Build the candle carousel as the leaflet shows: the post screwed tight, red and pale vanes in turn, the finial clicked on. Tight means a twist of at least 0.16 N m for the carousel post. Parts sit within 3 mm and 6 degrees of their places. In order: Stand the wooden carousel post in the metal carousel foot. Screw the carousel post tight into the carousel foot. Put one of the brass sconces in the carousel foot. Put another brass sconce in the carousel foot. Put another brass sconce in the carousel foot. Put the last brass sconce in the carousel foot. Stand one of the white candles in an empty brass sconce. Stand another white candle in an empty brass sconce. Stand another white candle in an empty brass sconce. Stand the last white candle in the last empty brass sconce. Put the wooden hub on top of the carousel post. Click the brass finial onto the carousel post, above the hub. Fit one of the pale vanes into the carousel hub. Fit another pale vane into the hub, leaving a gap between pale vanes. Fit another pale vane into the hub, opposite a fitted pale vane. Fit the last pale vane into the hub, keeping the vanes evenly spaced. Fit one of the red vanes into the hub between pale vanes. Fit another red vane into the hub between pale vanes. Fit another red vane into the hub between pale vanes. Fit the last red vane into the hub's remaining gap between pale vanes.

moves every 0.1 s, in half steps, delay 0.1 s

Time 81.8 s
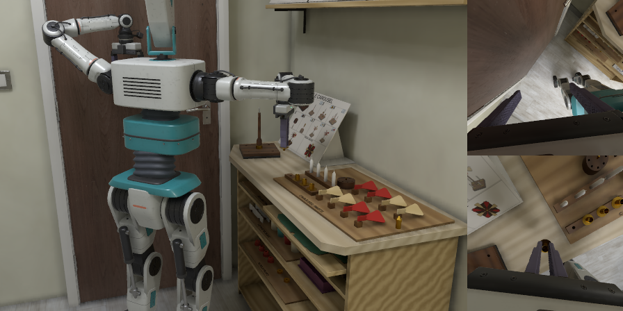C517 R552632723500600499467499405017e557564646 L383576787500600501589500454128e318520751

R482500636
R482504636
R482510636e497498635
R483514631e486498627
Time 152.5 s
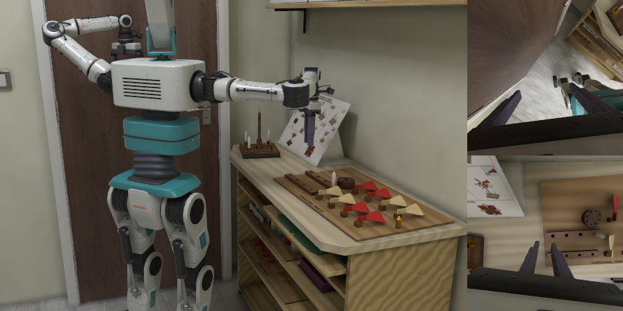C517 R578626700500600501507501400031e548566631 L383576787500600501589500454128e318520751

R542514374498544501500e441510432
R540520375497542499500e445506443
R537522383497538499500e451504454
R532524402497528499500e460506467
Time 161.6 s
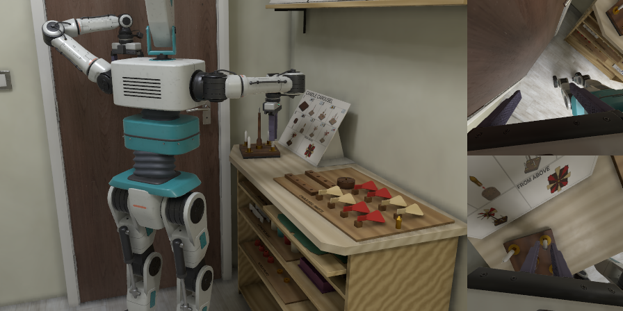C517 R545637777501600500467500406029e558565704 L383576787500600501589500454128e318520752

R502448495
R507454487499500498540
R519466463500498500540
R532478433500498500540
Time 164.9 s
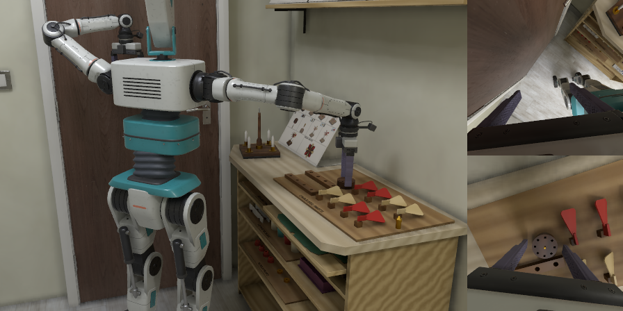C517 R605654670500600500493500400092e546565628 L383576787500600501589500454128e318520752

R500506500
R501502502
hold
R500500500
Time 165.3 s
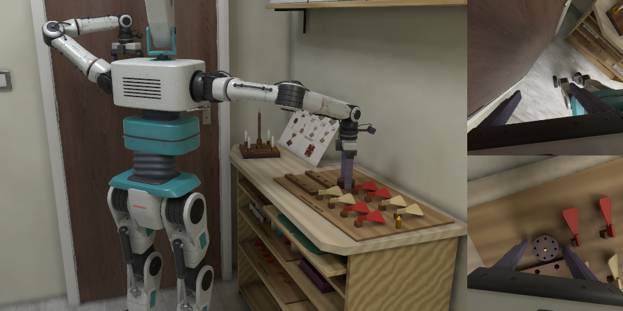C517 R605655670500600500493500400092e546565628 L383576787500600501589500454128e318520752

R500500500500500500460
R500500500500500500460
R500500500500500500460
hold
R500500500500500500460
R500500500500500500490
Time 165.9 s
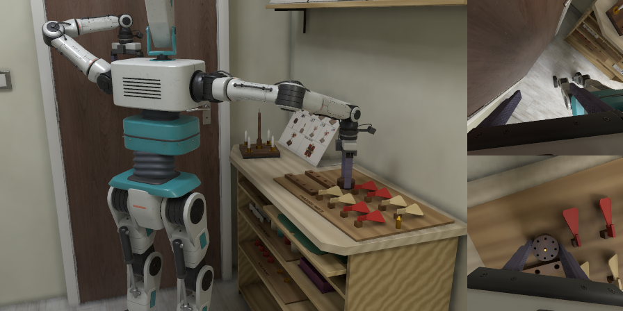C517 R605655670500600500493500400065e546565628 L383576787500600501589500454128e318520752

R500500500500500500490
R500500500500500500490
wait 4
R498484501
R496468505e492506493
R487450523e494506494
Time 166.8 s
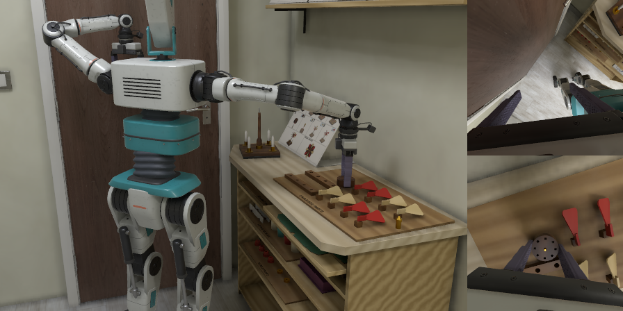C517 R605652670500600500493500400065e546566627 L383576787500600501589500454128e318520752

R474436545e499502498
R459430572498498501500e506500508
R446432590
R440436600501498502500
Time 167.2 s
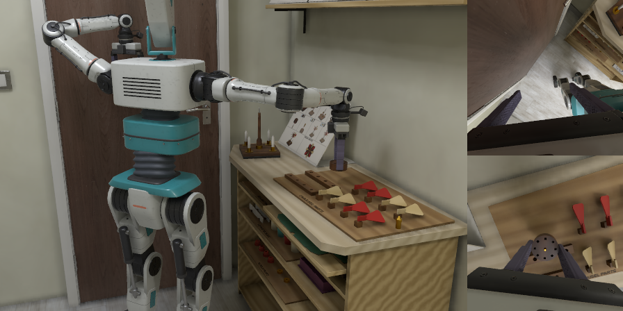C517 R598639682501600500493500400065e546566627 L383576787500600501589500454128e318520752

R437442599
R435444600501498502500
R436446602
R437448603501496502500
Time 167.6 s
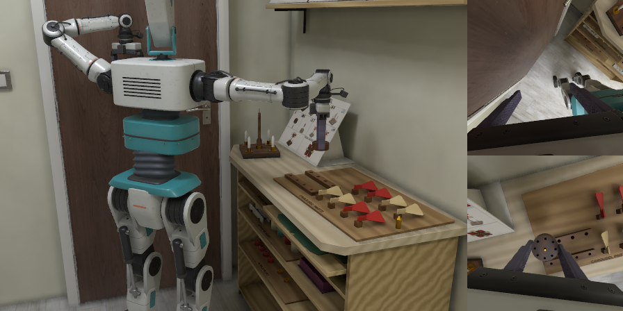C517 R582624707501600500494500400065e553564638 L383576787500600501589500454128e318520752

R435450609
R434454610
R431456609500498500500
R432456606e524476605
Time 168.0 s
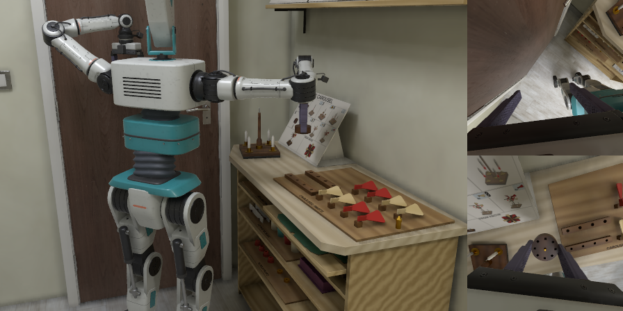C517 R568614731501600500496500400065e561562658 L383576787500600501589501454128e318520752

R432458606501498502500e516470607
R434460605501498502500e506472610
R435462607e496472613
R433464608502496499500
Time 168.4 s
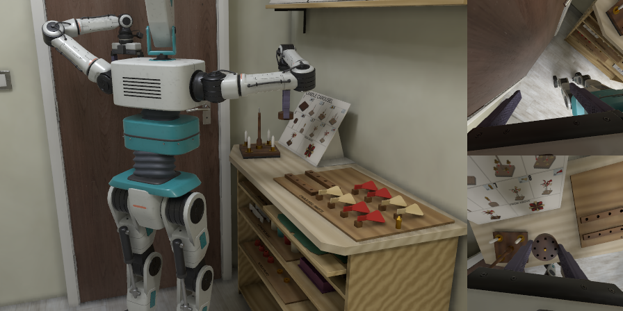C517 R552605754500600499497499400065e562555683 L383576787500600501589501454128e318520752

R431466609
R431470609
R436478606503498501500
R445490593
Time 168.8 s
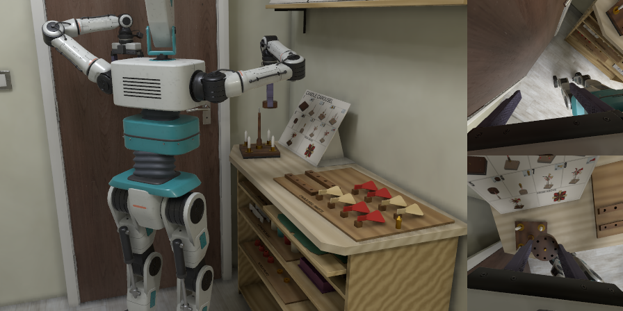C517 R539599775500600499499499400065e557551702 L383576787500600501589501454128e318520752

R453500574
R471510547
R485516524
hold
